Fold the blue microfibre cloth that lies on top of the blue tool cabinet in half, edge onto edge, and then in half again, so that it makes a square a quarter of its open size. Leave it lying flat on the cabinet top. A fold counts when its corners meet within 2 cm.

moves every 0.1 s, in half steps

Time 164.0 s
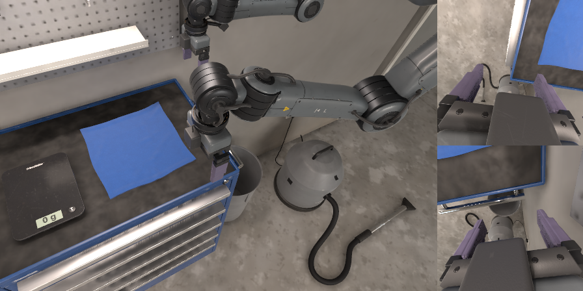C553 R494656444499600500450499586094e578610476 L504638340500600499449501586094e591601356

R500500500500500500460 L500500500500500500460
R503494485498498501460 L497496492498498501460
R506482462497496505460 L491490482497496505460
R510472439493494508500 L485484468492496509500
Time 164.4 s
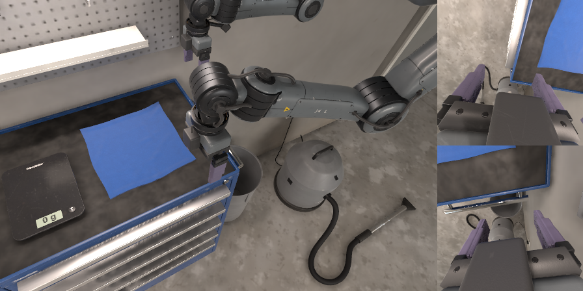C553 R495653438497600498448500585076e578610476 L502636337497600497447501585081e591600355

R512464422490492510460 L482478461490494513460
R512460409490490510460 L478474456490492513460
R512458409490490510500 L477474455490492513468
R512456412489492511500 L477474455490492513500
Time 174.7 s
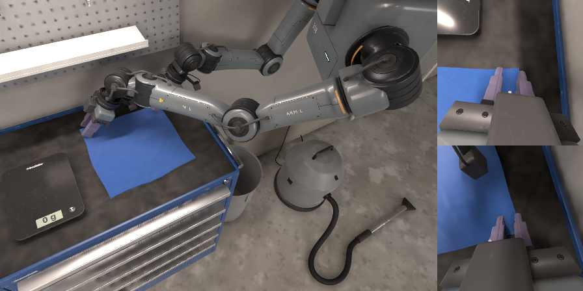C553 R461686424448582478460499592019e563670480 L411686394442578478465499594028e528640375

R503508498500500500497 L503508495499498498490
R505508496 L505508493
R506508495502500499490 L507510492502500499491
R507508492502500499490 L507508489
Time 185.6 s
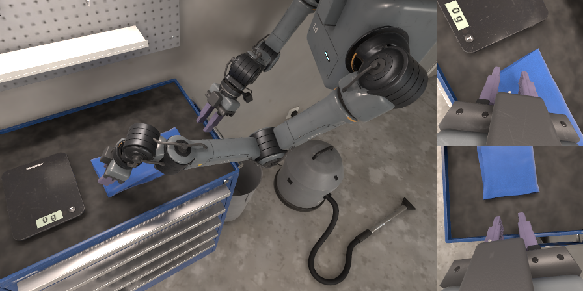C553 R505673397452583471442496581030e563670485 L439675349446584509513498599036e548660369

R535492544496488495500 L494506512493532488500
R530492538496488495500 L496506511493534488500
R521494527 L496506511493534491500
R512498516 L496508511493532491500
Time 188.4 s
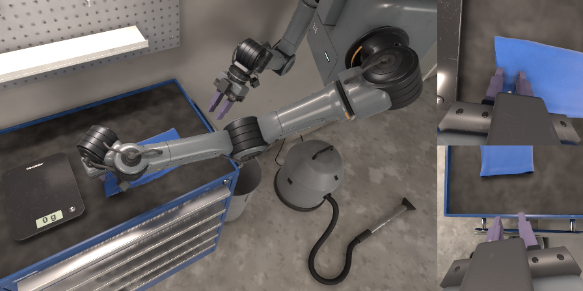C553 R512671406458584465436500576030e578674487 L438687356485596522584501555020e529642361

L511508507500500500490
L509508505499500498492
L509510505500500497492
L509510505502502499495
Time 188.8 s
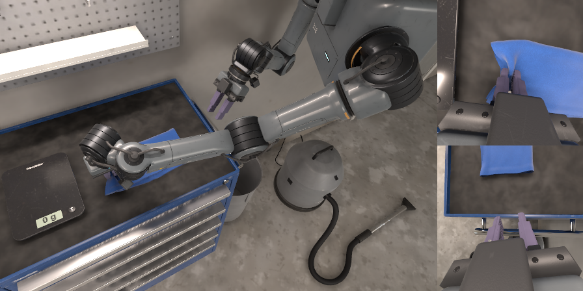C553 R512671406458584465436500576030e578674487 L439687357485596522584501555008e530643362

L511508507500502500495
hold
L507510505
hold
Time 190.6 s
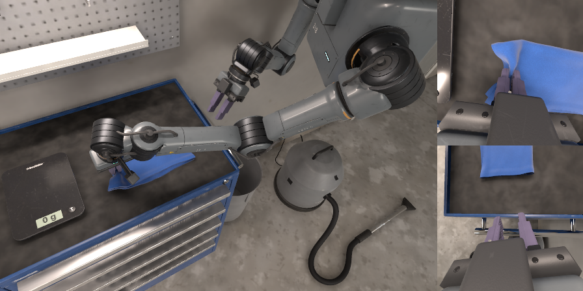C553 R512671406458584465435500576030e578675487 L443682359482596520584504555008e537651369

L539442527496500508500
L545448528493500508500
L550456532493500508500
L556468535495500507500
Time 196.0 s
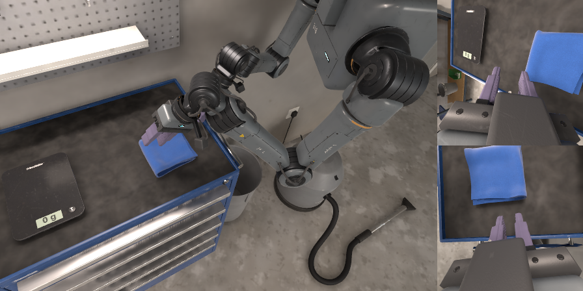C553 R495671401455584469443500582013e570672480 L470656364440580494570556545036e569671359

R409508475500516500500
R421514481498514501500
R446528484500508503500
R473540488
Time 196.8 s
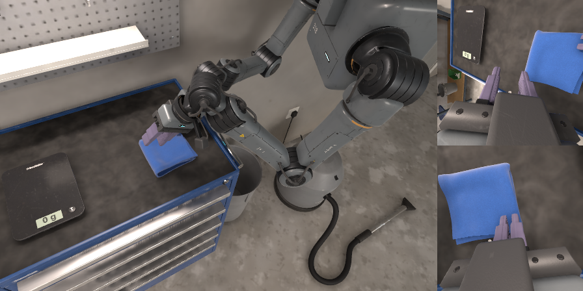C553 R480683396452583473449499586008e560669476 L470656364440580494570555545036e569671359

hold
hold
R504480505
R510458510500500497500
R525444516500496497500
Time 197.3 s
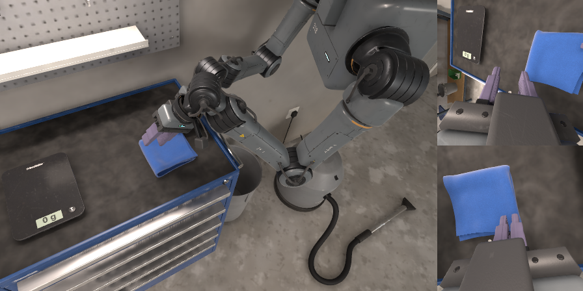C553 R481678397453584473449500586008e560668475 L470656364440580494570555545036e569671359

R543440525500490500500
R561448536500486500500
R568460541500486500500
R560472537502486499500
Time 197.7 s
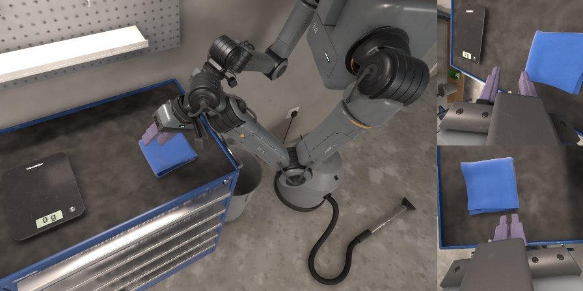C553 R493666404455584468441500581008e569672476 L470656364440580494570555545036e569671359

R546480530502488499500
R525490516
hold
hold
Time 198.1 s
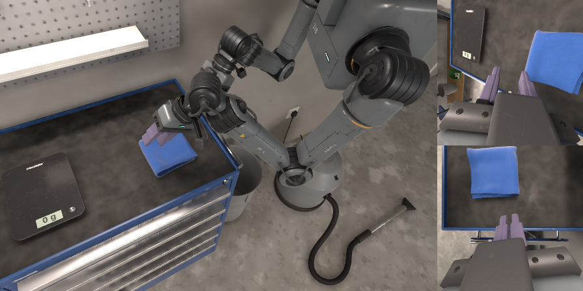C553 R500664408457584466437500578008e575673476 L470656364440580494570555545036e569671359

hold
R500500500500500500532
hold
hold
hold
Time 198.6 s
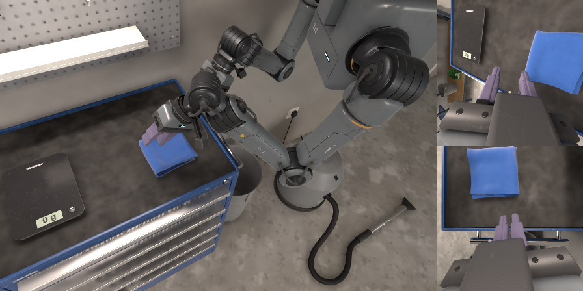C553 R499664408457584466437500578016e575673476 L470656364440580494570555545036e569671359

hold
hold
hold
hold
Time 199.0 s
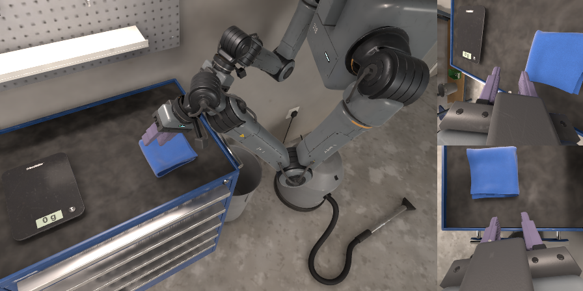C553 R499664408457584466437500578040e575673476 L470656364440580494570555545036e569671359

hold
hold
hold
hold
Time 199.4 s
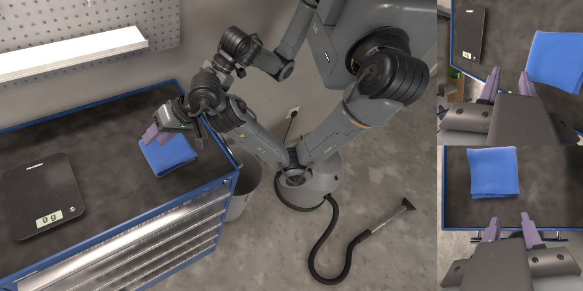C553 R499664408457584466437500578040e575673476 L470656364440580494570555545036e569671359

hold
hold
hold
hold
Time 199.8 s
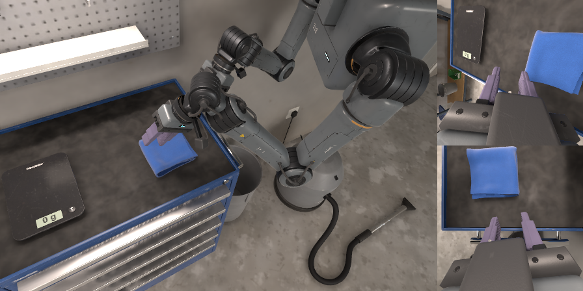C553 R499664408457584466437500578040e575673476 L470656364440580494570555545036e569671359

done
